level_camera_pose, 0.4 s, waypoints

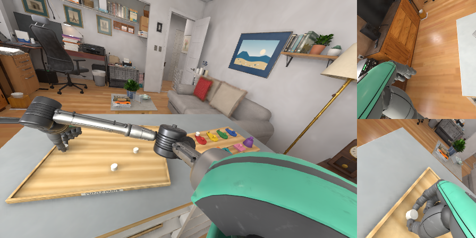R -352 387 342, 0 100 0, -45 0 89, 8, tips 15 30 124, 16 63 125, 6 44 74, -10 40 66, -21 39 59. L -391 29 -84, 0 100 0, 81 0 -58, 96, tips 15 12 123, 21 -106 124, 4 -106 125, -13 -107 122, -28 -104 102. Base. Head -55 20. Camera 414, 10 47 87, 98 -21 0
R412597336500600500455500589008t500500500i500500500m500500500r500500500l500500500 L402507229500600500581500442096t500500500i500500500m500500500r500500500l500500500 B500500500 E500500

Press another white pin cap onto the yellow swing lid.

R412594336500600500455500589000t501510498i501492498m500500495r500500496l501501495
